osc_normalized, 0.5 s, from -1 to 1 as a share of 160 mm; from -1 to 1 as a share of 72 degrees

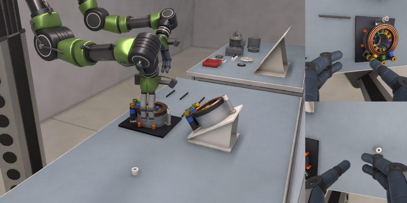R 518 -401 969, 0 0 -100, -17 -99 0, 20, tips 0 -19 146, 12 18 147, -12 18 146. L 566 0 1002, 0 -24 -97, -53 -82 20, 49, tips 0 34 146, 12 -33 147, -12 -33 147. Base. Camera 524 -1247 1365, 0 92 -38, 100 0 0

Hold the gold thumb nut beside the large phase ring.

done
